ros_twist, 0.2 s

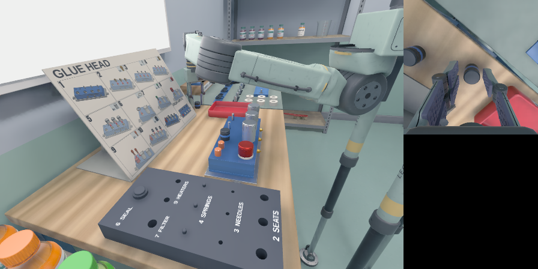R 730 -187 -8, 0 0 -100, -79 -61 0, 39. Base. Camera 434 593 277, 30 -82 -48, -95 -31 -6

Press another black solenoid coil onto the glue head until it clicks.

twist: {linear: {x: 0.002, y: 0.002, z: -0.005}, angular: {x: 0.00, y: 0.00, z: 0.00}}
gripper: {position: 0.039}
cmd_vel: {linear: {x: 0.000, y: 0.000}, angular: {z: 0.00}}
